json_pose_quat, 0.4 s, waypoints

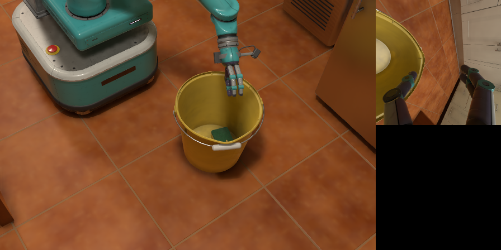R 651 152 400, 71 -34 -62, 56 -27 79, 78, tips 0 -47 123, 10 46 124, -10 46 124. Camera 1228 -474 1417, -45 36 -82, 58 81 4
{"arm": {"position": [0.651, 0.152, 0.400], "rotation": [0.368, 0.762, 0.479, 0.234], "gripper": 0.078, "thumb": [0.000, -0.047, 0.123], "index": [0.010, 0.046, 0.124], "middle": [-0.010, 0.046, 0.124]}}

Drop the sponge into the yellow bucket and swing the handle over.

{"arm": {"position": [0.615, 0.168, 0.465], "rotation": [0.304, 0.789, 0.498, 0.191], "gripper": 0.101, "thumb": [0.000, -0.061, 0.122], "index": [0.010, 0.059, 0.123], "middle": [-0.010, 0.060, 0.123]}}
